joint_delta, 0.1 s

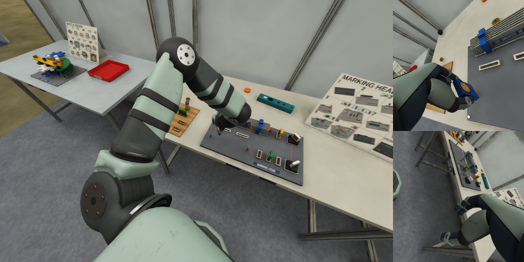R joints 149 36 -66 97 -69 -42 -80, 322 -485 182, 0 0 -100, 57 82 0, 51, tips 12 8 104, 20 71 105, 5 71 105, -8 34 56. L joints 125 16 35 107 65 7 41, 516 248 119, 0 0 -100, -63 -78 0, 20, tips 14 -17 104, 13 -60 105, 5 -38 52, -8 -36 47. Torso joints 777. Base. Head 40 52. Camera 112 47 654, 47 40 -78, 64 -76 0

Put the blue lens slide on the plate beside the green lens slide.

R500500500501500500500501t500499500i500500500m500500500r500500500 L484437534466476502450485t501487497i501514497m500500500r500500500 B500500500
